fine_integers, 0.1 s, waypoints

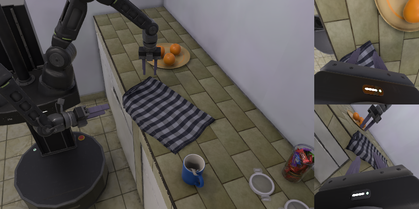R 269 321 71, -30 92 -24, 41 35 84, 46. L 57 612 59, 0 0 -100, 35 94 0, 46. Camera 1091 252 879, -67 26 -70, 35 94 2
26896,32127,7146,-2166,-21345,-15344,4596,5668,61230,5926,5573,30900,-55,4586

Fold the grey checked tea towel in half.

26967,32163,7140,-2354,-21395,-15284,4596,5329,61713,5117,5435,30914,57,4586
